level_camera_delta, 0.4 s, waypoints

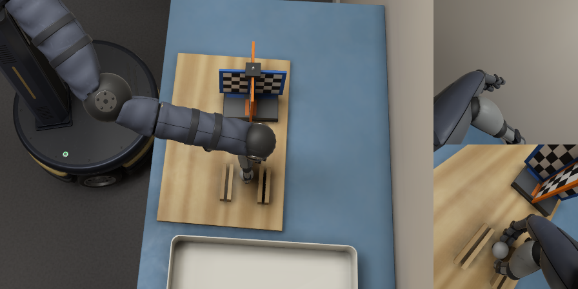R 50 1319 448, 0 91 -42, 0 42 91, 34, tips 15 22 125, 24 71 126, 6 71 125, -10 40 67, -21 39 60. L 24 1020 1088, 59 -11 -80, -81 -3 -59, 96, tips 15 12 123, 21 -106 124, 4 -106 125, -13 -107 122, -28 -104 102. Camera 1375, -2 93 36, 100 2 0

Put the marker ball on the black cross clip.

R500512500500500500479t500509499i500493499m500493499r500500499l500500499 L500500500
